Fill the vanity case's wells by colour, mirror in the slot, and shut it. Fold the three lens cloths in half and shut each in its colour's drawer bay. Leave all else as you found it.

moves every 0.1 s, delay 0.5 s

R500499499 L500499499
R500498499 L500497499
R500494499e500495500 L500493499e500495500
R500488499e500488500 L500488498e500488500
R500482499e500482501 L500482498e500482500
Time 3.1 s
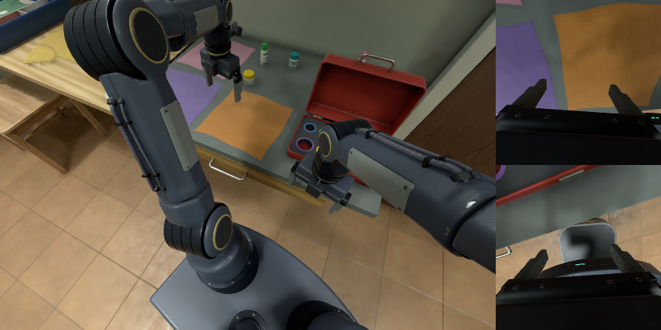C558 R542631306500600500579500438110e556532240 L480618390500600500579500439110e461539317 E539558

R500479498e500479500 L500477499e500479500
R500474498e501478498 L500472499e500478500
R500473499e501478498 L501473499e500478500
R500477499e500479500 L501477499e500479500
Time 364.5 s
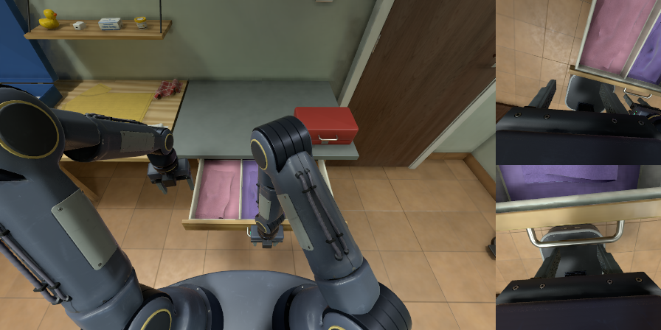C552 R517711317500600500600500501064e516574317 L443655342500600500598500518077e435540288 E500552

R500498525503501500500
R500499529504501500500
R499499532504501500500
R499499534504500500500
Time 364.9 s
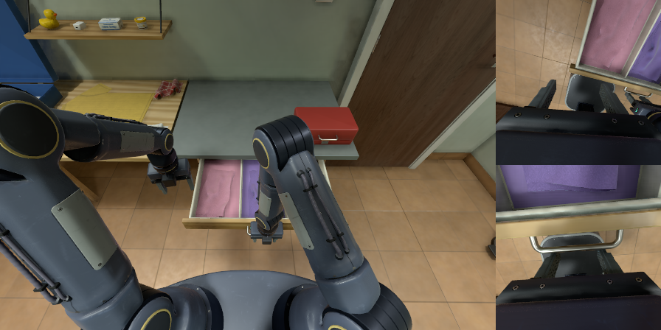C552 R517711322500600502600500501064e518574318 L444655342500600500598500518077e435540288 E500552

R500499533504500500500
R500500534504500501500
R500500533504501501500
R500500533504501500500
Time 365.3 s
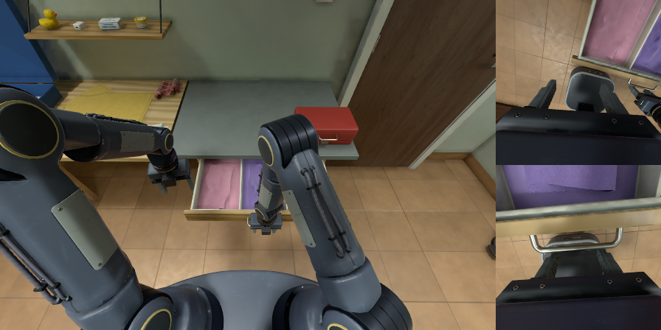C552 R517711331500600506600500501064e520574319 L443655342500600500598500518077e435540288 E500552

R500500533504500500500
R500499532504500500500
R500499531504500500500
R500499531504501500500
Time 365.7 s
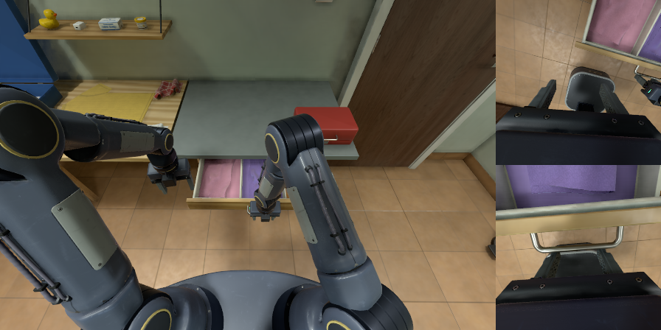C552 R516711346500599510600500501064e524577323 L443655342500600500598500518077e435540288 E500552

R501499532504501501500
R501498533504500501500
R501497534504500500500
R501497533504500500500
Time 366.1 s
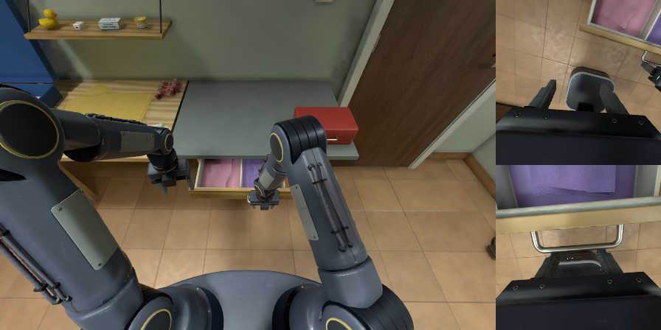C552 R516711357500599515600500501064e526579325 L443655342500600500598500518077e435540288 E500552

R501498531504500500500
R500498530504501500500
R500498528504501500500
R500498525503500501500e509511506
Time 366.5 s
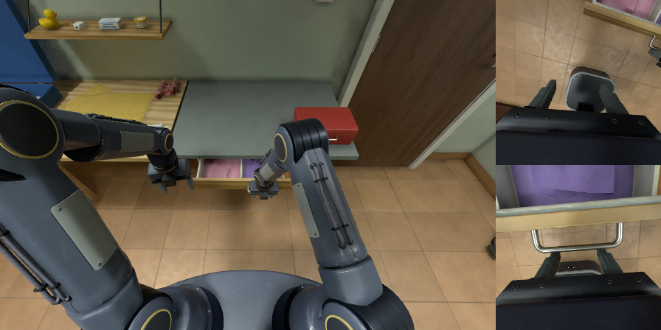C552 R516711370500598519600500501064e529583327 L443655342500600500598500518077e435540288 E500552

R500498522503500501500e510511506
R501499518
R501499514502500500500
R500499510
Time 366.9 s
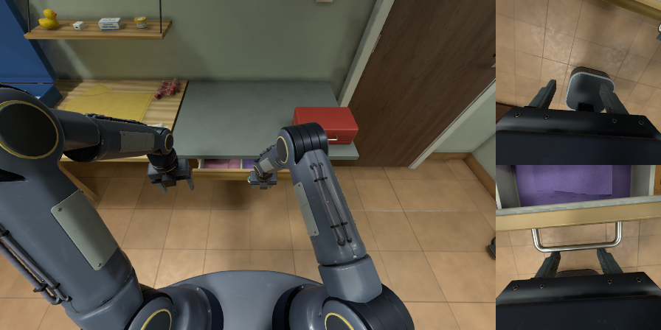C552 R516711383501597524600499500064e530587330 L443655342500600500598500518077e435540287 E500552

R500499507
R500499504
hold
hold
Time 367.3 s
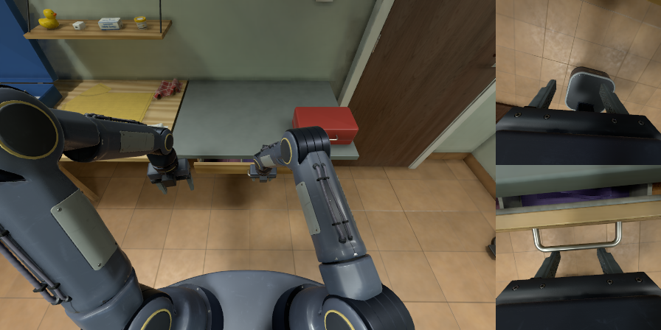C552 R516711392500596527600500501064e533591332 L443655342500600500598500518077e435540287 E500552

hold
R500499500
R500499501
R500499503
